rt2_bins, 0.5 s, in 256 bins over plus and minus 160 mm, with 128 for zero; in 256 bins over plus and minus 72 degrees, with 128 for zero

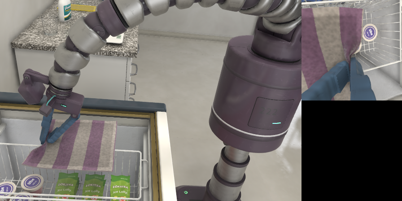R 201 -723 854, 1 -29 -96, 3 -96 29, 3. Camera 900 -468 1462, -84 7 -53, 2 99 10

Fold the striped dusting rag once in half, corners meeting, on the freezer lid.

0 127 129 128 124 128 128 254
